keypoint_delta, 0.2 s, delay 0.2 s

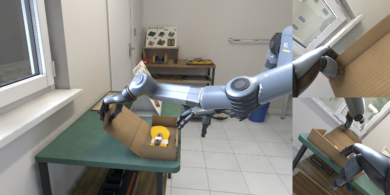R 197 438 936, -37 93 3, -93 -37 2, 96, tips 17 -13 122, 29 102 125, 6 107 125, -18 107 122. L -154 361 887, -26 96 4, 94 26 -22, 0, tips 17 -42 123, 24 -55 125, 6 -54 125, -13 -55 120. Base. Camera 489, 0 29 96, 100 1 0

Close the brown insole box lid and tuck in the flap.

R495515502509495501522517502t500500500i499488503m500479502r500500500 L556463492487497500480491502t504470484i498521490m500511495r500502499 B500500500
